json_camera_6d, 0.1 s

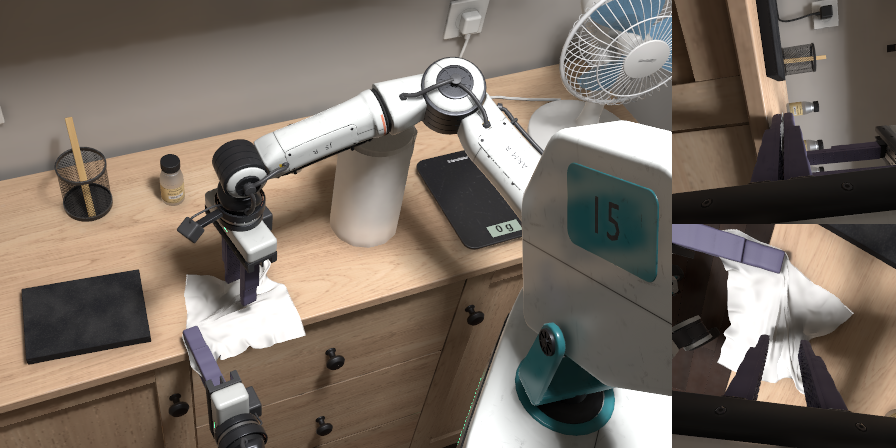R -147 95 1316, -8 65 76, -55 -66 51, 38. L -216 172 1287, -45 -67 59, 6 -68 -73, 2. Camera 1962, 9 -65 -76
{"right": {"position": [-0.147, 0.095, 1.316], "rotation": [-0.831, 0.374, -0.412, -0.550, -0.661, 0.510], "gripper": 0.038}, "left": {"position": [-0.216, 0.172, 1.287], "rotation": [-0.890, 0.296, -0.347, 0.059, -0.679, -0.731], "gripper": 0.002}}

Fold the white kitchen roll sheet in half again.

{"right": {"position": [-0.149, 0.105, 1.328], "rotation": [-0.831, 0.372, -0.414, -0.550, -0.663, 0.508], "gripper": 0.038}, "left": {"position": [-0.216, 0.172, 1.287], "rotation": [-0.890, 0.295, -0.347, 0.060, -0.679, -0.731], "gripper": 0.000}}
